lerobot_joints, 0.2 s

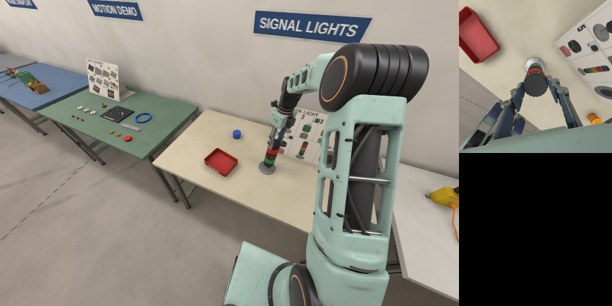R joints -15 39 1 83 -1 58 139, 577 157 222, 0 0 -100, 85 -53 0, 55. Torso joints 429. Base. Camera -8 164 762, 61 25 -76, 38 -93 0
{"j1.pos": -15.4, "j2.pos": 39.4, "j3.pos": 1.1, "j4.pos": 82.9, "j5.pos": -1.0, "j6.pos": 57.6, "j7.pos": 138.7, "grip.pos": 40, "t1.pos": 428.9, "forward.pos": 0.0, "left.pos": 0.0, "turn_left.pos": 0.0}

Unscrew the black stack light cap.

{"j1.pos": -11.4, "j2.pos": 39.5, "j3.pos": 7.2, "j4.pos": 83.0, "j5.pos": -5.6, "j6.pos": 57.6, "j7.pos": 113.2, "grip.pos": 33, "t1.pos": 428.9, "forward.pos": 0.0, "left.pos": -0.1, "turn_left.pos": 0.0}
